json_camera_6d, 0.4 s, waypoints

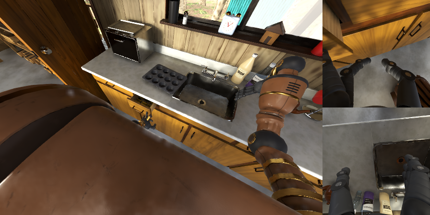R 522 -40 638, 0 55 84, -87 -41 27, 126, tips 0 -75 145, 23 74 147, 0 74 147, -23 74 147. L -70 132 940, 48 4 87, 62 69 -37, 25, tips 0 22 145, 23 -104 128, 0 -20 146, -23 -102 129. Camera 881, 0 -55 -84
{"right": {"position": [0.522, -0.040, 0.638], "rotation": [-0.486, 0.733, -0.477, -0.874, -0.407, 0.265], "gripper": 0.126, "thumb": [0.000, -0.075, 0.145], "index": [0.023, 0.074, 0.147], "middle": [0.000, 0.074, 0.147], "ring": [-0.023, 0.074, 0.147]}, "left": {"position": [-0.070, 0.132, 0.940], "rotation": [0.616, -0.724, -0.311, 0.621, 0.689, -0.374], "gripper": 0.025, "thumb": [0.000, 0.022, 0.145], "index": [0.023, -0.104, 0.128], "middle": [0.000, -0.020, 0.146], "ring": [-0.023, -0.102, 0.129]}}

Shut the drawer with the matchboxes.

{"right": {"position": [0.522, -0.040, 0.639], "rotation": [-0.486, 0.732, -0.477, -0.874, -0.407, 0.266], "gripper": 0.126, "thumb": [0.000, -0.075, 0.145], "index": [0.023, 0.074, 0.147], "middle": [0.000, 0.074, 0.147], "ring": [-0.023, 0.074, 0.147]}, "left": {"position": [-0.035, 0.077, 0.975], "rotation": [0.625, -0.704, -0.337, 0.593, 0.709, -0.381], "gripper": 0.025, "thumb": [0.000, 0.022, 0.145], "index": [0.023, -0.103, 0.129], "middle": [0.000, -0.021, 0.146], "ring": [-0.023, -0.102, 0.129]}}
